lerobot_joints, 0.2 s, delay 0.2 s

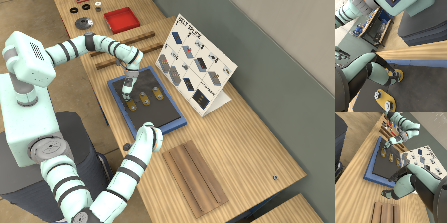R joints 97 106 -72 122 146 -66 -14, 432 -267 999, 0 0 -100, 41 91 0, 17, tips 13 19 105, 13 60 105, 5 36 62. L joints 85 41 -54 95 144 -101 -27, 448 14 915, 0 -1 -100, 63 78 -1, 5, tips 13 -26 104, 13 -51 105, 5 -38 53. Torso joints 160. Base. Camera 290 -717 1887, 25 50 -83, 90 -44 0
{"right_j1.pos": 96.8, "right_j2.pos": 106.1, "right_j3.pos": -72.4, "right_j4.pos": 122.2, "right_j5.pos": 146.0, "right_j6.pos": -66.3, "right_j7.pos": -14.5, "right_grip.pos": 21, "right_thumb_x.pos": 12.6, "right_thumb_y.pos": 18.9, "right_thumb_z.pos": 104.9, "right_index_x.pos": 13.2, "right_index_y.pos": 59.8, "right_index_z.pos": 105.5, "right_middle_x.pos": 5.3, "right_middle_y.pos": 36.4, "right_middle_z.pos": 62.4, "left_j1.pos": 84.8, "left_j2.pos": 41.0, "left_j3.pos": -53.9, "left_j4.pos": 95.0, "left_j5.pos": 143.9, "left_j6.pos": -100.8, "left_j7.pos": -27.4, "left_grip.pos": 7, "left_thumb_x.pos": 13.5, "left_thumb_y.pos": -26.4, "left_thumb_z.pos": 104.0, "left_index_x.pos": 13.2, "left_index_y.pos": -51.0, "left_index_z.pos": 105.0, "left_middle_x.pos": 5.4, "left_middle_y.pos": -37.7, "left_middle_z.pos": 52.9, "t1.pos": 160.2, "forward.pos": 0.0, "left.pos": 0.0, "turn_left.pos": 0.0}

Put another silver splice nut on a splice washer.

{"right_j1.pos": 96.8, "right_j2.pos": 106.1, "right_j3.pos": -72.4, "right_j4.pos": 122.2, "right_j5.pos": 146.1, "right_j6.pos": -66.2, "right_j7.pos": -14.6, "right_grip.pos": 21, "right_thumb_x.pos": 12.6, "right_thumb_y.pos": 19.0, "right_thumb_z.pos": 104.9, "right_index_x.pos": 13.2, "right_index_y.pos": 59.7, "right_index_z.pos": 105.5, "right_middle_x.pos": 5.4, "right_middle_y.pos": 36.6, "right_middle_z.pos": 62.0, "left_j1.pos": 85.0, "left_j2.pos": 40.8, "left_j3.pos": -54.1, "left_j4.pos": 95.0, "left_j5.pos": 144.0, "left_j6.pos": -101.1, "left_j7.pos": -27.4, "left_grip.pos": 13, "left_thumb_x.pos": 13.3, "left_thumb_y.pos": -22.8, "left_thumb_z.pos": 104.1, "left_index_x.pos": 13.0, "left_index_y.pos": -54.6, "left_index_z.pos": 105.2, "left_middle_x.pos": 5.3, "left_middle_y.pos": -38.0, "left_middle_z.pos": 53.6, "t1.pos": 160.2, "forward.pos": 0.1, "left.pos": 0.0, "turn_left.pos": 0.0}
